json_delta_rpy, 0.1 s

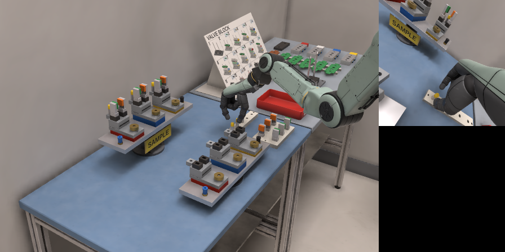R 585 -395 938, -1 1 -100, 97 -24 -1, 15, tips 20 33 148, 21 80 150, 8 52 89, -13 49 80. Base. Camera 228 1074 1763, 29 -82 -50, -94 -34 0

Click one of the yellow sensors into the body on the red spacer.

{"arm": {"position": {"x": 0.9, "y": -0.6, "z": -7.1}}}
